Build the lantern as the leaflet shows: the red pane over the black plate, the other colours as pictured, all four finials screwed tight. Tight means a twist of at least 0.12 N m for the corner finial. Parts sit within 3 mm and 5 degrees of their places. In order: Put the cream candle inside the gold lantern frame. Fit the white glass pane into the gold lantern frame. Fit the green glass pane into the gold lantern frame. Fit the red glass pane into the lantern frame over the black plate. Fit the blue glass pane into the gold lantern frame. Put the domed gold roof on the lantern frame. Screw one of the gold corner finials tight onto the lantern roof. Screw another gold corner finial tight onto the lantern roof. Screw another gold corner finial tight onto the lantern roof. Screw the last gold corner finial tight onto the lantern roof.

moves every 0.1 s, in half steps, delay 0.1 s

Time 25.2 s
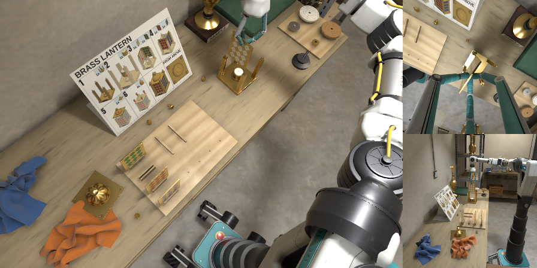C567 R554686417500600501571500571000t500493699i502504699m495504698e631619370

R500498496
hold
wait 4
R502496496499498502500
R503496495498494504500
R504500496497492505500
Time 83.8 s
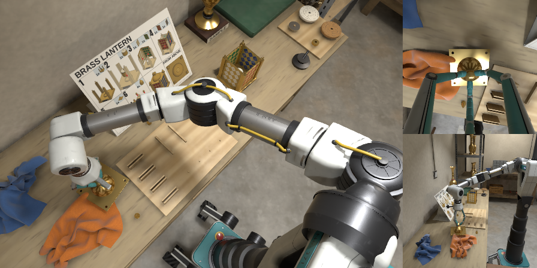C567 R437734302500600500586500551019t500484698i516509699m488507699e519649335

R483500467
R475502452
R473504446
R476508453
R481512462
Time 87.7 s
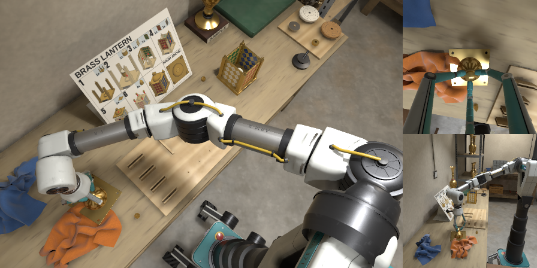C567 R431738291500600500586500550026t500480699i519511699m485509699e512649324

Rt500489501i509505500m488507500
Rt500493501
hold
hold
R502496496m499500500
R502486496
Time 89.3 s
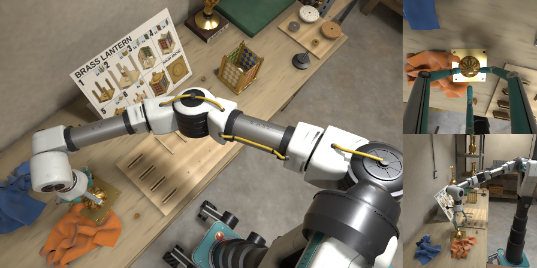C567 R431730291500600500586500550053t500468700i529516699m471516699e512646326

B505532500
B506544500
B507545500
B505535500
B503517500
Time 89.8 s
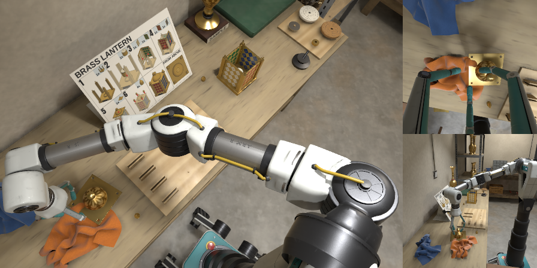C567 R416731275501600501586499550053t500467700i529516699m471516699e497646310

hold
hold
R514494516
hold
hold
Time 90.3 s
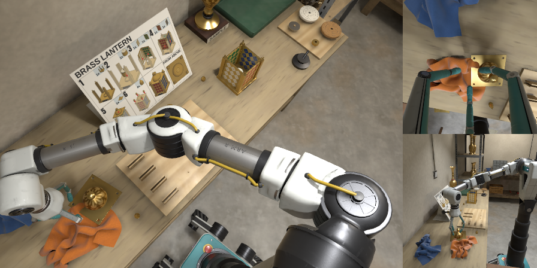C567 R417730278500600499586500550053t500467700i529516699m471516699e499646314

hold
hold
hold
hold
hold
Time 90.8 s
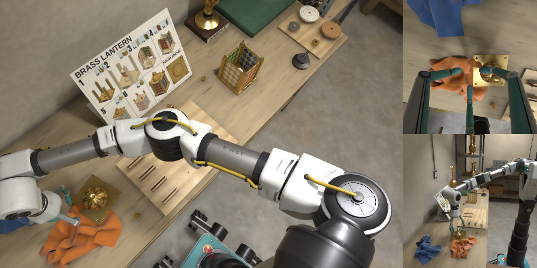C567 R416730276500600500586500550053t500467700i529516699m471516699e497646312

hold
hold
R498506495505470498500
R496516494510438494500
R495522491514414494500
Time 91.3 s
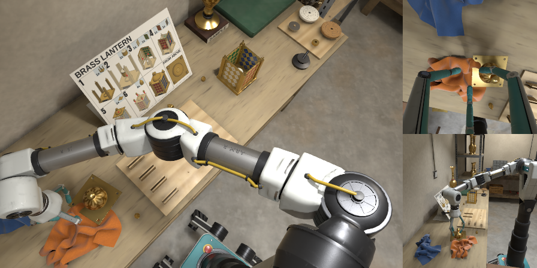C567 R416732276501600502578498562053t500467700i529516699m471516699e497646310

R495522491514408494500
R497522492515406496500
R499522493516406499500
R499524493515410501500
R501524494514420503500
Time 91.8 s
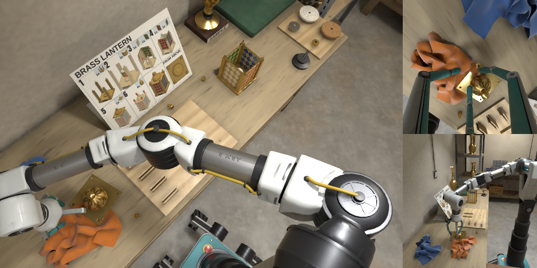C567 R415737276498599514522487597053t500467700i529516699m471516699e494644306

R500524496510446503500
R502520496
R501514498
R501510498
hold
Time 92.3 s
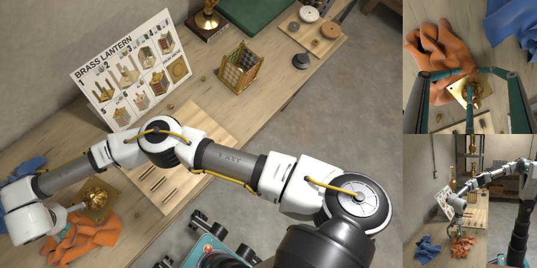C567 R415741276493598517499483599053t500467700i529516699m471516699e495645307

hold
R502498496
hold
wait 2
R503512499504498500500t500505500i496498500m504498500
R507526499509498500500
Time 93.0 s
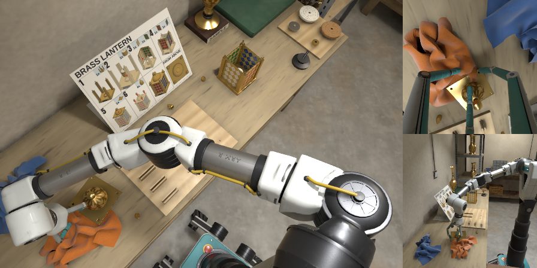C567 R415741276493598517499483599053t500468700i529516699m471516699e495646306

R507538499511498501500t500505500i496498500m504498500
R504536497t500502500
R502524496t500508498i490494498m510495498
Rt500501500i498499500m501499500
Rm499500501
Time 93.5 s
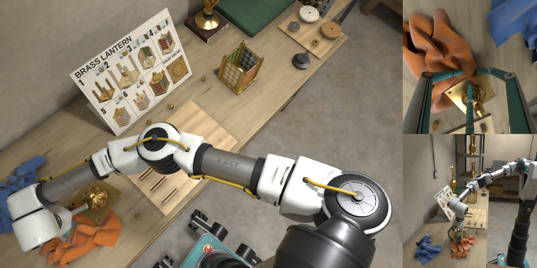C567 R416748276493597522498478598032t500478698i519511698m481511698e494648303

R501498498t500496501i504502501
hold
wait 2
R501500498
R501504498
R501508498
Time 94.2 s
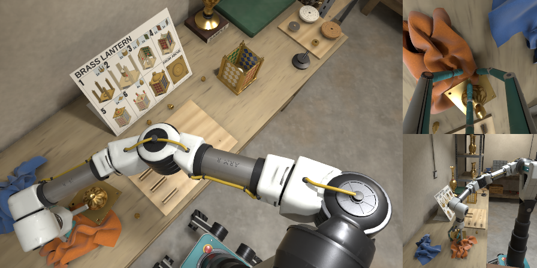C567 R416748276493597522498478598039t500474699i522513699m477513700e494649303

R501508498
R501508498
R501508498
R501508498
R499508497
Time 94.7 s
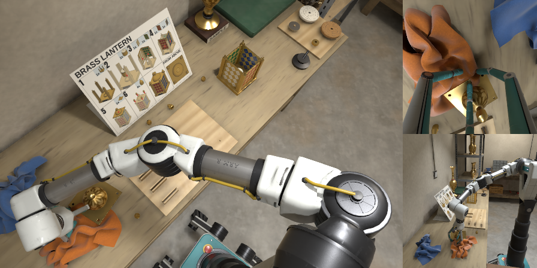C567 R416751276493597522498478598039t500474699i522513699m477513700e494650303

R501508498
R501510498
R501498498
hold
Rt500497501
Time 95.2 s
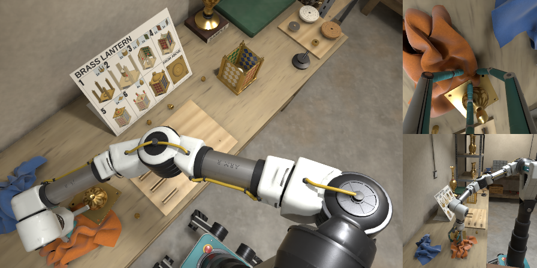C567 R416751276493597521498478598039t500475699i523513699m477513700e494650302

Rm501499500
hold
Rt500498501
R499500497
hold
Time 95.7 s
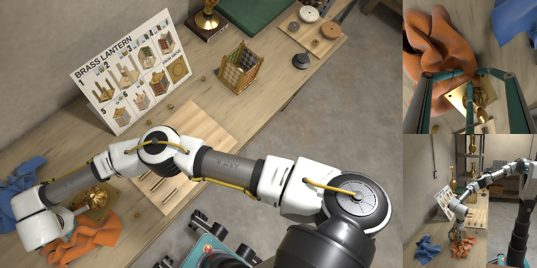C567 R416751276493597521498478598039t500474700i523513699m478513700e494650302

hold
Rm500500499
Rt500497500
hold
Rm499500500
Rm499500501
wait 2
Rt500498501
Rt500497501
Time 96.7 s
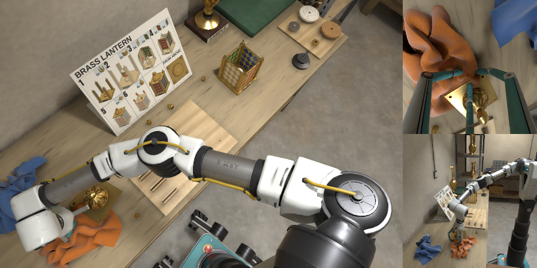C567 R416751276493597521498478598039t500474699i523513699m477513700e494650302

R501502498503500499500m500501500
R500502496506500496500
R500504496509500495500m499501500
R500508496509498495500m499500500
R500510496
R501514498505500498500t500494501i502501500m499500500
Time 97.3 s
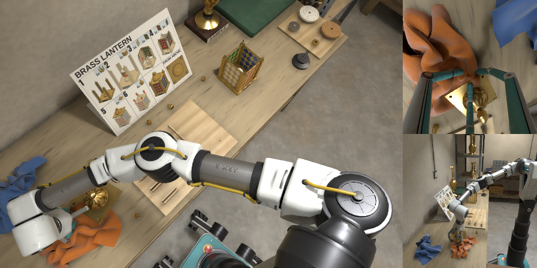C567 R416751276495597525497475597039t500475699i523513699m477514700e493649298

R501514503t500492502i503502500m498501500
R502512505503500499500t500491502i502501500m499501500
R502510510t500485503i504502500m496502500
R501510512500500500500t500487503i501501500m499500500
R501510512t500481503i505503500m495503500
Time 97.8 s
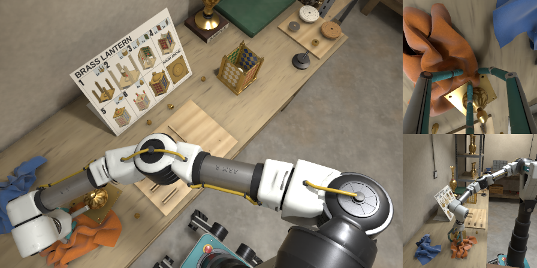C567 R415751276495597525497475597047t500472699i527515699m473515700e493649299

R502510510t500485503i501501500m499501500
R502510510502500501500t500479502i505503500m495503500
R502512510t500483502i501501500m499501500
R502512510502500501500t500478501i505503500m494503500
R503512508502500501500t500478501i505503500m492505500
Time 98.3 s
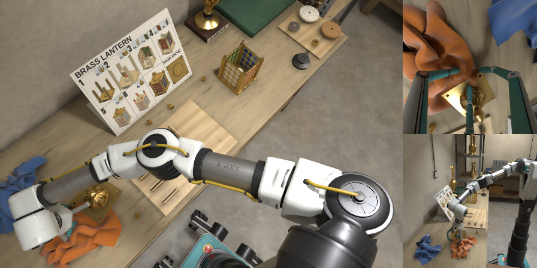C567 R415750279494597524497476597059t500463699i531518699m470517699e494649301

Rt500479501
Rt500481502m494505500
Rm495504500
hold
hold
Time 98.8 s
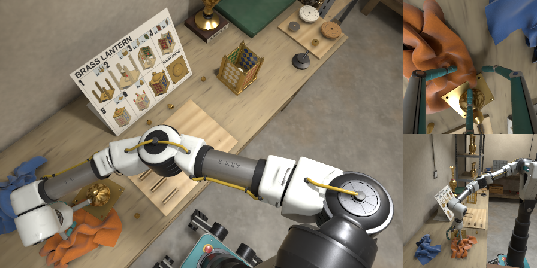C567 R415750280494597523497477597072t500457699i535521699m463521699e494649302

Rt500486501
Rt500486502
Rt500487502m498501501
Rm499501501
R504518497502500501500t500487502
R503520499499500502500t500485501i502501500m498502500
R504522502498500504500
R503522504498500504500t500483501i503502500m495502500
R503522504t500483501m495503500
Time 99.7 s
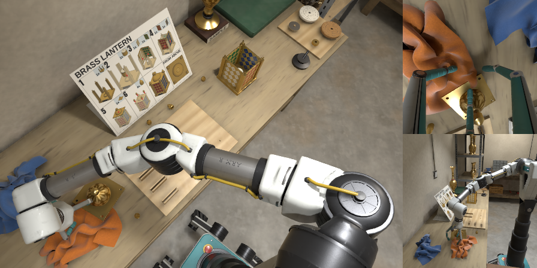C567 R415750280492598520497480598073t500457699i537521699m463522700e495649305

R503522504502500501500t500481501i504502500m493504500
R503520504
R503520504t500480501i503502500m493504500
R503520504504502500500i502501500
R503520504t500479500i503502500m493504500
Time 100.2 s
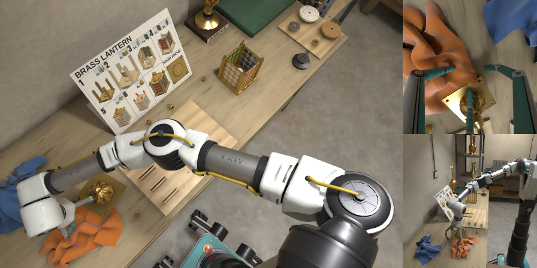C567 R415750281491598517497482598084t500452699i541524699m457525699e496650307

R504520502504500502500
R504520502t500480500i504502500m493505500
R504520502
R504520502t500481500i504502500m493506500
R504520502
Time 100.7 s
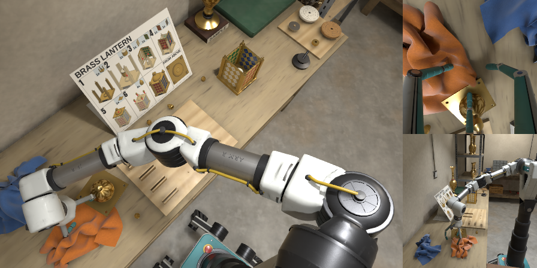C567 R415750282490598516498484599095t500446699i546526699m452527699e497650309

R504520502504500500500
hold
Rt500486501m497505500
R504518497507500499500
Rt500488501
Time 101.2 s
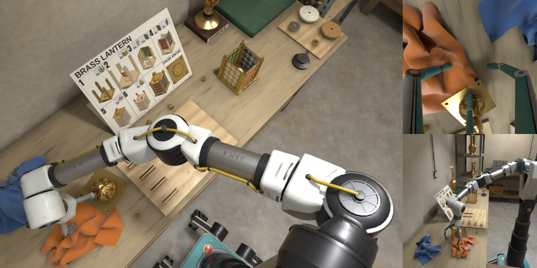C567 R415750283490598515498485599100t500442699i548528699m451528700e498650310

hold
Rt500489500m498503500
R504520496
R503522495510500498500t500490500
R503522495513500497500m499503500
R503524495513500495500t500491501m499502500
R502526496t500488501i502501500m497502500
R503526499513500497500
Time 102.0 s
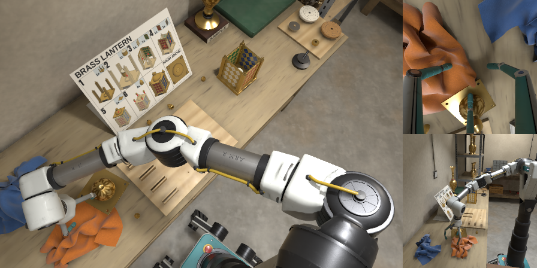C567 R415750283491598516498483599100t500444699i548528699m451530700e497650308

R503528504t500485500i503502500m496502499
R504526504t500485500m495502499
R504526506t500483500i502501500m494503499
R504526506t500483500i502501500m493504500
R504526506
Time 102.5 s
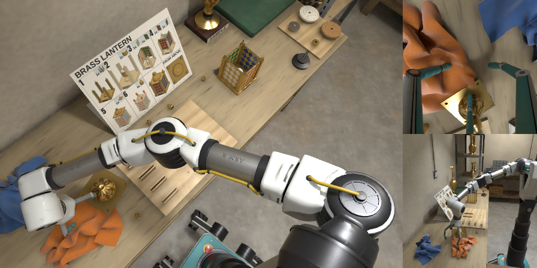C567 R415750284491598517497483599106t500440699i552530699m448529699e497649308

R504526504509502500500t500483500i503502500m492506500
R504526504m493506500
hold
hold
Rm494506499
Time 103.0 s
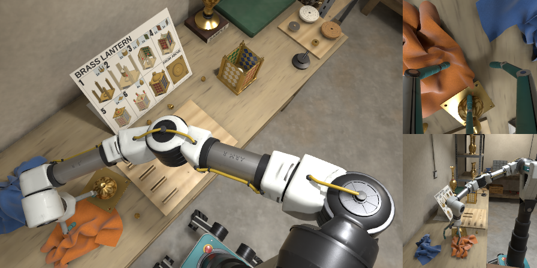C567 R415750285491598516498484599112t500437699i554531699m446530700e497650309

Rt500485499i502501500m492507499
R504528502m491508499
Rt500484500i502501500
R504528504t500484500i503501500m488510499
R504528506t500485500i501501500m489509499
R505528507t500482499i503502500m485512498
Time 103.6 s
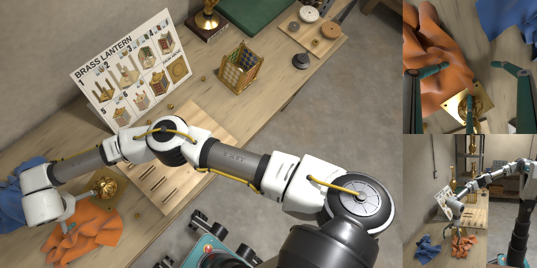C567 R415750285491598515498484599117t500434700i558533700m445531700e497650309

R505528507t500484499i502501500
R505528507t500482498i504502500m482514497
R505528507511500501500t500482498m482514497
Rm481515497
Rm484512497
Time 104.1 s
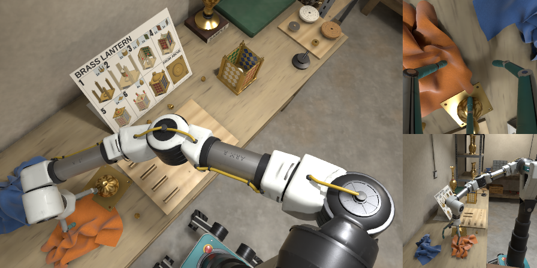C567 R415750286491598515497485599128t500429699i561535700m440535700e498649310

hold
Rm484511497
Rt500486499m484510496
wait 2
Rt500487499
hold
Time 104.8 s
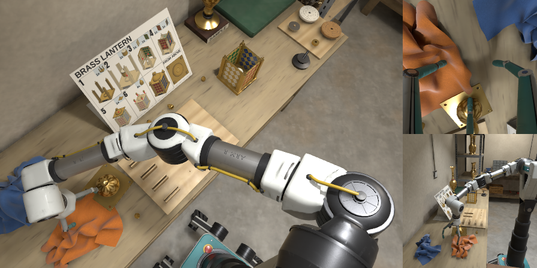C567 R415750287491598515497485599130t500428700i561535700m438536700e498649310

R506526501
R505522498m486509496
R504520497
R502518492
R498518486
R495518479t500488498
R491518473
R487520467m491507498
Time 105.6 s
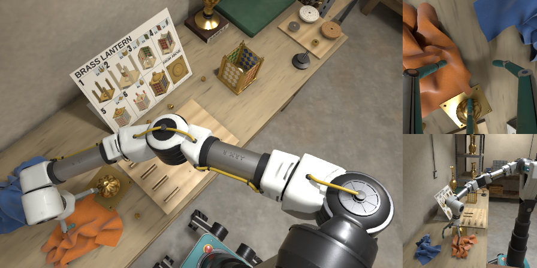C567 R414749285491598516497484599133t500429700i561535700m433538698e497649308

R485518463m494505499
R485518463509502500500m496504499
R485518463m498503500
R486520466t500485499m499503500
R488520470m500502500
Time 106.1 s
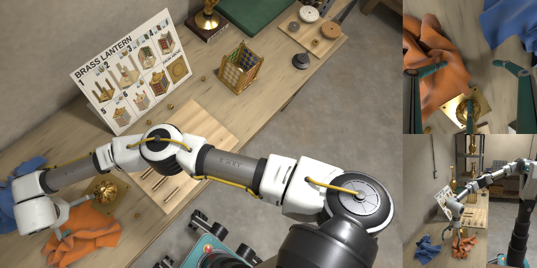C567 R411749279491598516497484599133t500430699i561535700m432539698e494649301

R492520476m501502500
R495520482t500486498m501501500
Rm501501500
Rm501501500
Rm501501500
